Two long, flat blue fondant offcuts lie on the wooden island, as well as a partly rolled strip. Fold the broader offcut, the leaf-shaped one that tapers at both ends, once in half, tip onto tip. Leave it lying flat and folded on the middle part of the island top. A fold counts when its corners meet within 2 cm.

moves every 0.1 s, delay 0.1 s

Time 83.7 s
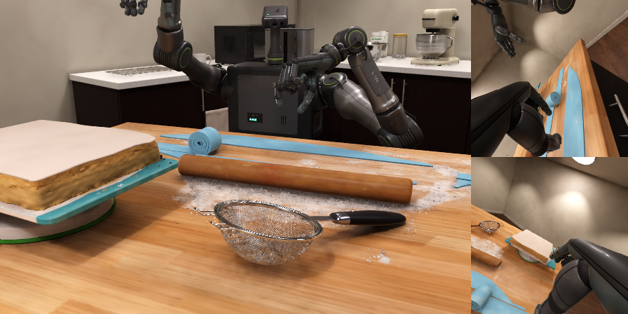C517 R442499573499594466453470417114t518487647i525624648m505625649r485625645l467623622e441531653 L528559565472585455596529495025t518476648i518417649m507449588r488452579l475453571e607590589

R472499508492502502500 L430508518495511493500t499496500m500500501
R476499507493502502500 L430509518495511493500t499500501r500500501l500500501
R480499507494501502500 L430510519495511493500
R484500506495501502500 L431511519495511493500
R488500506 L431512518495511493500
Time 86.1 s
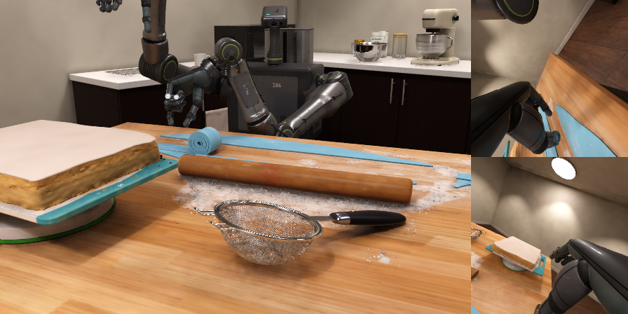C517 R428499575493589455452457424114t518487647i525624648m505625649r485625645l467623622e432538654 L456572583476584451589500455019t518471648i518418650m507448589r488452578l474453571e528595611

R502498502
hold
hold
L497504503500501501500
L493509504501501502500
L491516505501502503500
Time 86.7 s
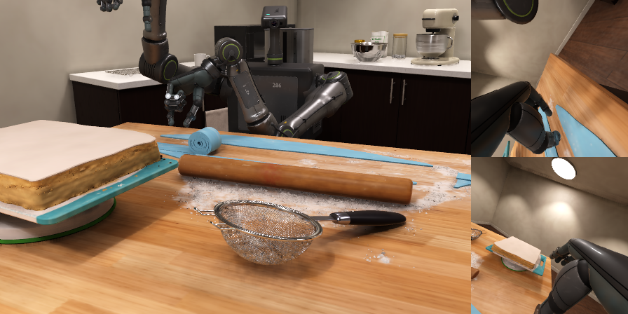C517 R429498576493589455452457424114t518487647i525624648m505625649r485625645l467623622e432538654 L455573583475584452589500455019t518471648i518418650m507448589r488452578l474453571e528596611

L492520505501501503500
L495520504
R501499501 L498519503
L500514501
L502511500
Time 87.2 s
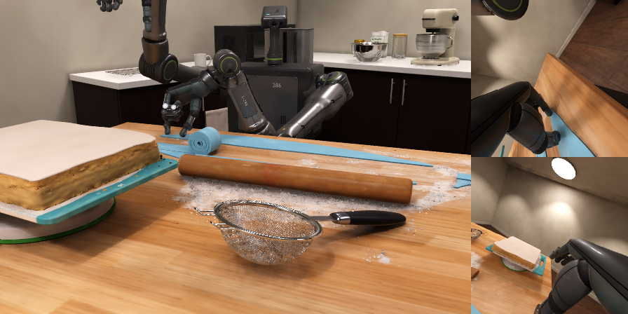C517 R429498576493589455452457424114t518487647i525624648m505625649r485625645l467623622e432538654 L452580585472583452589503454019t516471648i518418650m507448589r488452578l474453571e527603615

hold
Lt504501500
Lt505501500
Lt506501500
hold
Lt507501501i501501500
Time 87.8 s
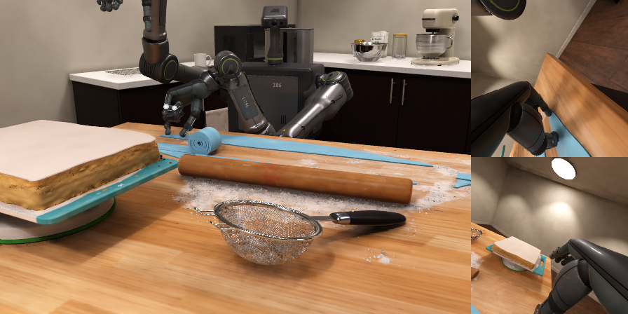C517 R429498576493589455452457424114t518487647i525624648m505625649r485625645l467623622e432538654 L453580585472583452589504454019t515470647i517418649m507448589r488452578l474453571e528604615

Lt504498501i500505500
Lt504496501i501506500
hold
Lt504494500i501508499
Lt504493500i501503499
Lt504491498i502511497
Lt505476493i504526492m500500497r500499497l501500497
Lt508463486i507538485m500500496r500500496
Lt508462485i507539484m500500496l501499497
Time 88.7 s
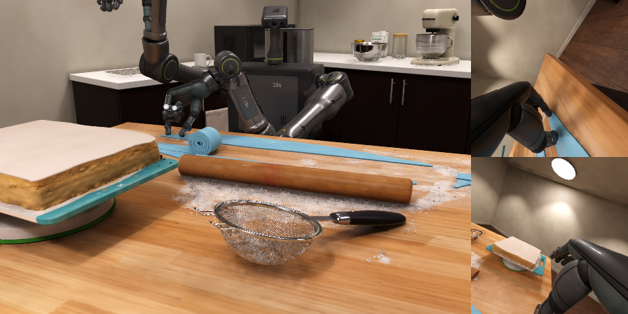C517 R429498576493589455452457424114t518487647i525624648m505625649r485625645l467623622e432538654 L453580585472583452589504454003t515459646i519428647m507449587r488452577l475453569e528604615

Lt505474488i505528487m500500496r500500497l501499497
Lm500500496r500500497l501499497
Lt505473488i505528487m500500496r500500497l500500497
Lt505473488i505529487m500500496r500499497l500500497
Lt505472487i505530486m500500496r500499497
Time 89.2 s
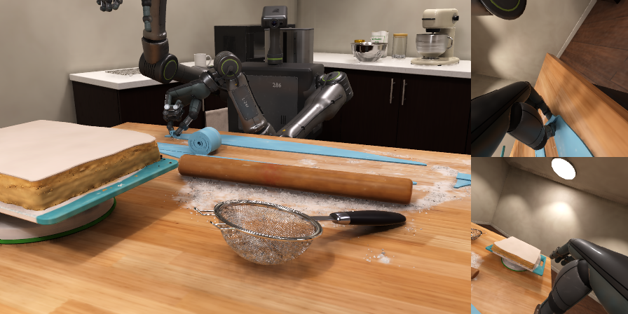C517 R429498576493589455452457424114t518487647i525624648m505625649r485625645l467623622e432538654 L452580585471583452589504454000t517454645i520433646m508448580r489452572l475452565e528604615

Lt506471487m500500496r500499497l500499497
Lt506470486i506531485m500499497r499499497
hold
Lm500498499r499499498l500499499
Lt506469486m500499499r500498499
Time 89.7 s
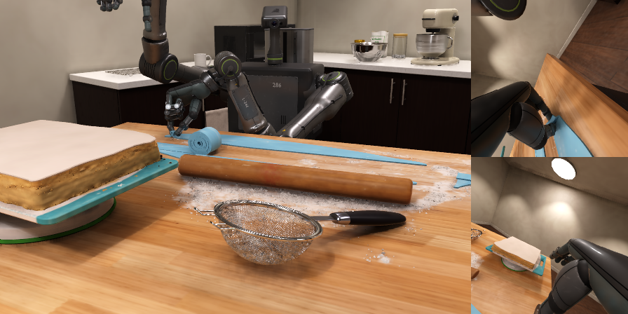C517 R429498576493589455452457424114t518487647i525624648m505625649r485625645l467623622e432538654 L452580585471583452588504454000t516454645i519433647m508446575r488449567l474451561e528604615

Li506531484
L502507498
L502502498
L502495498i506532484
L503486497500499497500
L505477497
L509469497499499497500t506468485i506532483
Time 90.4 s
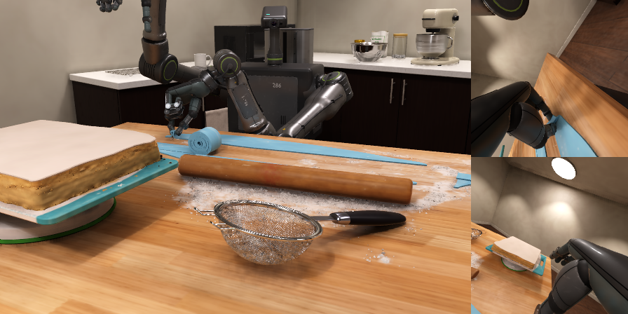C517 R428499575494589455452458424114t518487647i525624648m505625649r485625645l467623622e432538654 L453578584473584453589502454000t517455646i520434647m508447574r488449567l474451561e528601613

L512467497499499498500t505467485
L510475497499499498500
hold
hold
Li506532483
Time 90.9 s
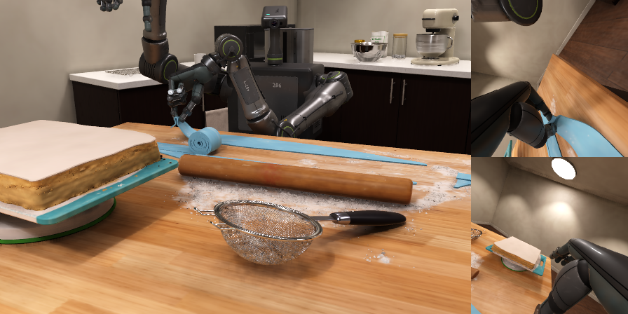C517 R429498576493589455452457424114t518487647i525624648m505625649r485625645l467623622e432538654 L456569583476584451589500455000t517455646i520434647m508447574r488449567l474451561e528592610

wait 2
Lt505466484
R502499500500499500500t500501501i500498501m500498500r500498500l500499501 L502498501
R504501498500498500500t500505501i500495501m500495500r500495500l500497502 L507493498
R508504495501496501500m500495500r500495500 L514485494
R513507491502494502500t500506501i500495500m500495500r500495500l500497501 L525474489
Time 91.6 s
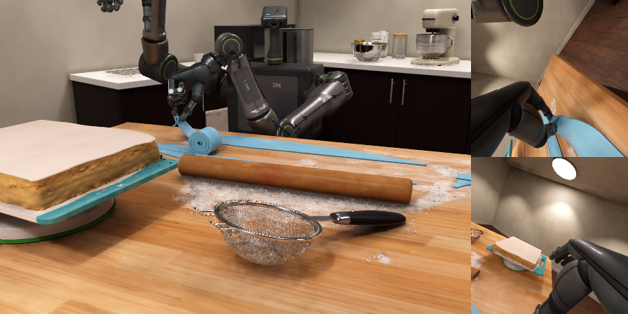C517 R429499575494589455453458423110t518492648i525619650m505620649r485621645l467620624e433538654 L457567582476584451589500455000t518455646i520435647m508447574r488449567l474451561e529591608

R517510488503492503500t500506500i500496500m500495500r500495500l500496502 L534466484
R522513484504489503500i500496500m500495500r500495500l500495502 L543461480
R526516482505487504500t500503500i500496500m500495500r500495500l500495502 L550459477
R531519479505485504500t500504500i500496500m500495500r500495500l500495502 L555462475
R536522476505483505500t500505500i500496500m500495500r500495500l500495502 L558466473
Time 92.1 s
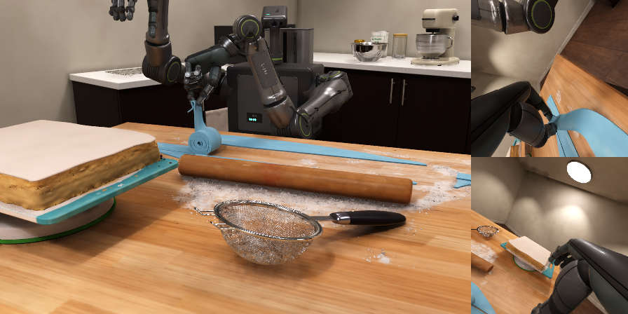C517 R438505568496591460467461414096t518499648i525612650m505613649r485613645l468608629e437540652 L474553574476584451589500455000t518455646i520435647m508447574r488449567l474451561e543579598

R540525475505481505500i500496500m500495500r500495500l499495501 L561473471
R544528474505479505500t500504500i500496500m500495500r500495500 L563478471
R546529475505478504500t500504500i500496500m500495500r500495500l500497500 L564483470
R548530476504478504500t500504500i500496500m500495500r500495500l500497499 L564488470
R548530477503478504500t500504500i500496500m500495500r500495500l500496500 L565492469
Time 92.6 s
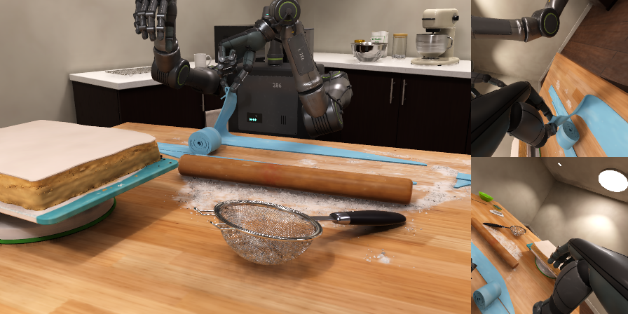C517 R455516558500594466496466406082t518506648i525606649m505605649r485605645l467601630e445542649 L498545561475584451589500455000t518455646i520435647m508447574r488449567l474451561e566570588

R550531478503478503500t500504500i500496500m500495500r500495500l500496500 L565496470
R551532480502477502500t500504500i500496500m500495500r500495500l500495500 L565500469
R552532482502477502500t500504500i500496500m500495500r500495500 L565504470
R553533484501478501500t500504500i500496500m500495500r500495500l500496500 L564507470
R553533485500479500500t500504500i500496500m500495500r500495500l500496500 L564511470
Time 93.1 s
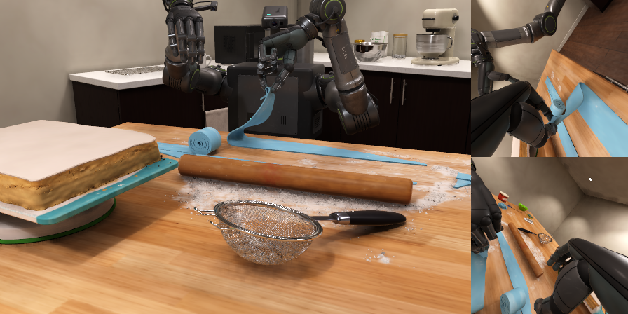C517 R476529549506596471527471408069t518512648i525600649m505597649r485597645l467594630e454546646 L525545548475584451589500455000t518455646i520435647m508447574r488449567l474451561e590569585

R554533487500479499500t500504500i500496500m500495500r500495500l500495500 L563514471
R554533489499479499500t500504500i500496500m500495500r500495500l500496500 L562517471
R554532490499480499500t500505500i500495500m500495500r500495500l500495500 L561520471
R555532492498480498500t500505500i500495500m500495500r500495500l500495500 L561522472
R555532493498481497500t500505500i500495500m500495500r500495500l500495500 L561524472
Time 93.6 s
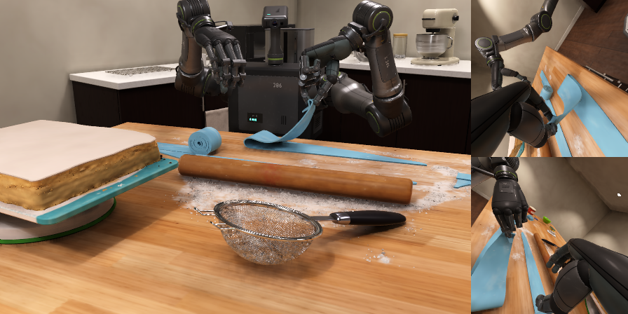C517 R499543543514595474552470420055t518518648i525593649m505589649r485589645l467586630e464549643 L550552536475584452589500455000t518455646i520435647m508447574r488449567l474451561e612571587

R555533495497482497500t500505500i500494500m500495500r500495500l500495500 L560525472
R555533497497483496500t500505500i500494500m500495500r500495500l500495500 L560525472
R554533498497483496500t500505500i500494500m500495500r500495500l500495500 L560525472500499499500
R551532500497485495500t500505500i500494500m500495500r500495500l500495500 L558524474
R548529501497486495500t500505500i500494500m500495500r500495500l500494500 L554522475
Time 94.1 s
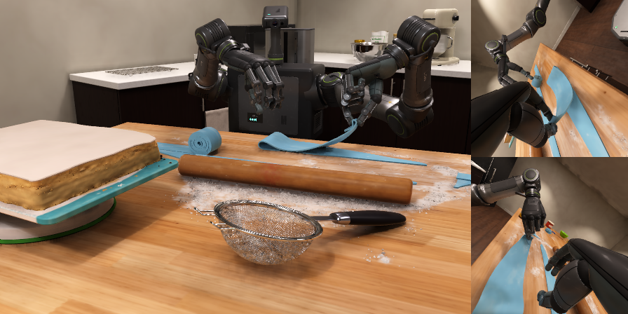C517 R521556541525594476568465436039t518526648i525583650m505581649r485581645l467579630e474553643 L574563524475584452589501455000t518455646i521435647m508447574r488449567l474451561e627572591

R541525503497489495500t500505500i500494500m500495500r500495500l500494500 L547519479
R534521503498491496500t500505500i500494500m500495500r500495500l500494500 L539516482
R526516504498494497500t499506500i500494500m500495500r500495500l500494500 L530511487
R519512504499495498500t499506500i500494500m500495500r500495500l501494500 L522507491
R511506504t500506500i500494500m500495500r500495500l501494500 L513504496
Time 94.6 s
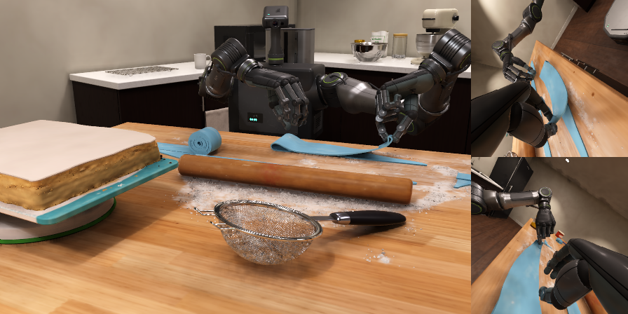C517 R536565541532592476574460446022t518534648i525574650m505573649r485573645l467569630e481554643 L590570516476584452590500455000t518455646i521435647m508447574r488449567l474451561e631570593

Rt500506500i500493500m500495500r500495500l500495500
Rt500506500i500493500m500495500r500495500
Rt500506500i500493500m500495500r500495500
Rt500506500i500493500m500495500r500495500
Rt500506500i500495499m500495500r500495500
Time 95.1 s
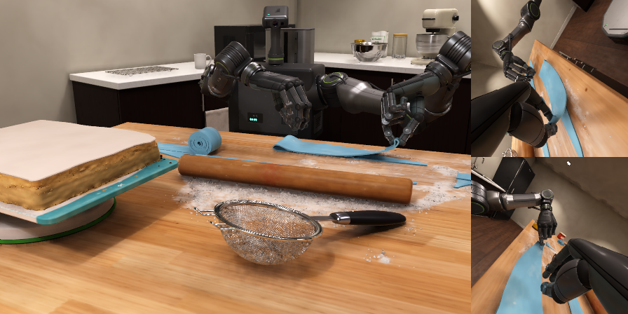C517 R537566541533591477574460447004t518543648i525564650m505565649r485565645l467564630e483553643 L592571515476584452590500456000t518455646i521435647m508447574r488449567l474451561e632570593

Rt500506500m500496500r500496500
Rt500506500
Rt501510496i500495498m500497498 L499498502
Rt502520492i499489496m500494497 L498497502
Rt504530486i498482493m500492496
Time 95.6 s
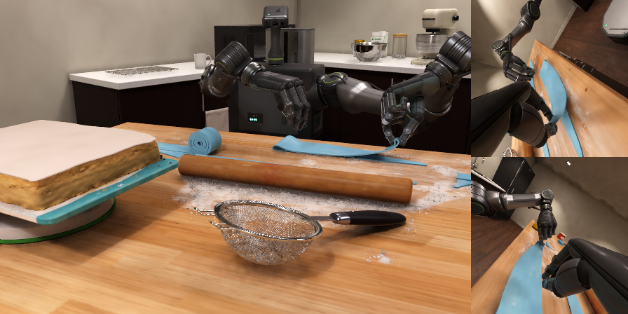C517 R537566541533591477574460447000t518551647i525562649m505560648r485561645l467564630e483553643 L591570515476584452590500456000t518455646i521435647m508447574r488449567l474451561e632570593

Rt505536481i498478490m501491495
hold
Rt506533483m501492496
Rt506533482
Rm500491496
R500503505 Lt503472487i504526487m500500501r500500501l500500501
R501508505t505531484i499479490m500492496 Lt501493497i500506497m500503504r500503503l500500503
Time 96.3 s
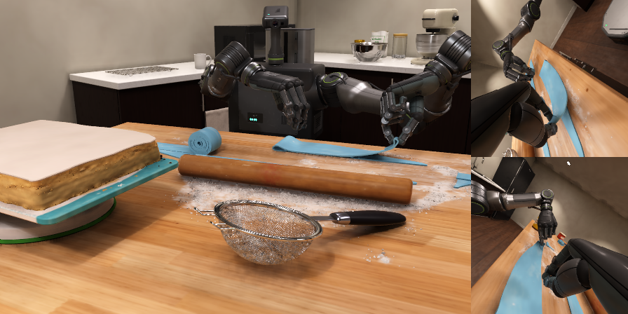C517 R537566541533591477574460447000t517554646i525562650m505559648r485561645l467564630e482553643 L591570515476584452590500456000t518455646i521435647m508447574r488449567l474451561e632570593

R503515506t505528486i499480491m501493496 Lt500516501i498483502m500503509r500501506l501502508
R504521506499500500500 Lt500522501i498476502m500501512r500502509l501503508
R505523506m501493496 L499499502t499524501i498474502
R505522505t506532483i504478490 Lt499512501i499488501r500501505l501501503
R505519505 Lt500503500i500498500
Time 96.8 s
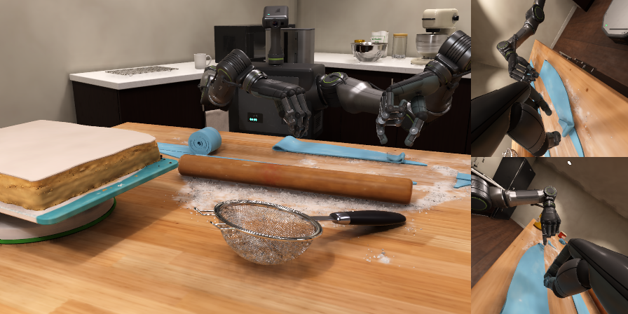C517 R538573541533591476574459447000t516553646i519563650m505559648r485561645l467564630e482565642 L591570515476584452590500456031t518478648i518410649m508449587r488452577l474454570e632570593

R504516505t506530484 Lt500498500m500500501l500500501
R503512504t507533482i501477489m501492495
R501509504i501476489 Li500501500
R501505503
Ri497478490m501492496
